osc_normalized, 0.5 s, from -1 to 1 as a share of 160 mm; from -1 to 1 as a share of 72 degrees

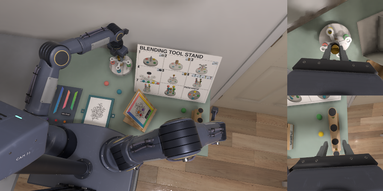R 248 -524 135, 25 0 -97, 0 -100 0, 48. L 595 -33 97, -1 0 -100, -46 -89 0, 26. Base. Camera -9 -276 1105, 36 6 -93, 17 -99 0

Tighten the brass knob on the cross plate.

[0.000, 0.000, 0.000, 0.000, 0.000, 0.000, 0.12, -0.003, 0.001, 0.000, 0.001, -0.002, -0.060, 0.64, 0.000, 0.000, 0.000]
